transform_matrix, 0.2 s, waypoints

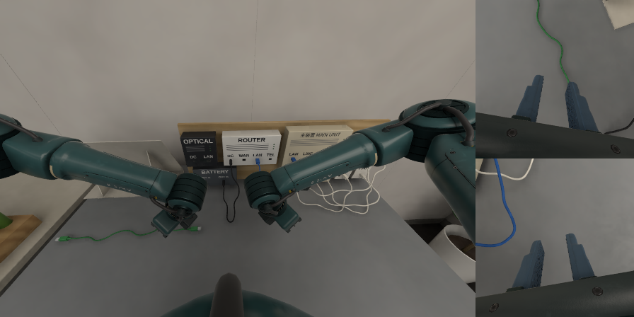R 382 -158 921, 25 -47 -85, -88 -47 0, 30. L 381 169 928, 29 43 -86, 84 -55 0, 30. Base. Camera 116 -4 1337, 80 -4 -60, -5 -100 0
right matrix: 0.399 -0.881 0.254 0.382 -0.748 -0.473 -0.466 -0.158 0.531 -0.004 -0.848 0.921; gripper: 0.030
left matrix: 0.465 0.838 0.286 0.381 0.718 -0.546 0.432 0.169 0.519 0.004 -0.855 0.928; gripper: 0.030
base: 0.000 0.000 0.000

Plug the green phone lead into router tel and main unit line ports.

right matrix: 0.311 -0.929 0.200 0.380 -0.793 -0.370 -0.484 -0.112 0.524 -0.008 -0.852 0.906
left matrix: 0.367 0.902 0.227 0.380 0.772 -0.432 0.466 0.218 0.519 0.004 -0.855 0.913
